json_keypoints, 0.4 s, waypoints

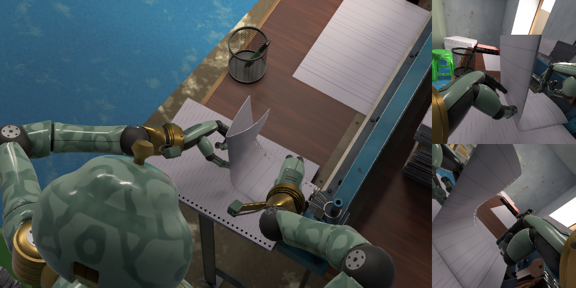R 461 -40 74, 28 8 -96, 94 16 29, 0, tips 18 37 67, 14 40 105, 5 36 62. L 445 70 73, 4 -85 -53, -100 -5 0, 20, tips 13 -17 104, 13 -62 106, 5 -36 62. Camera -34 -206 1309, 35 23 -91, 54 -84 -1
{"right": {"points": [427.0, -49.7, 188.8, 451.5, -41.6, 71.2, 470.4, -38.4, 77.1], "thumb": [18.0, 37.3, 67.4], "index": [14.5, 40.0, 104.6], "middle": [4.9, 36.3, 62.4]}, "left": {"points": [439.7, 171.6, 136.6, 425.2, 68.6, 73.5, 464.7, 70.7, 73.4], "thumb": [13.1, -17.0, 104.1], "index": [13.0, -61.8, 105.6], "middle": [5.4, -36.4, 62.5]}}

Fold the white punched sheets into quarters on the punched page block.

{"right": {"points": [426.5, -49.1, 189.0, 451.0, -41.4, 71.4, 469.8, -38.2, 77.2], "thumb": [18.8, 37.9, 68.2], "index": [14.2, 39.7, 104.7], "middle": [4.9, 36.3, 62.3]}, "left": {"points": [440.1, 154.8, 109.0, 426.4, 50.1, 48.6, 466.4, 52.5, 48.7], "thumb": [13.1, -17.0, 105.0], "middle": [5.4, -36.4, 61.7]}}
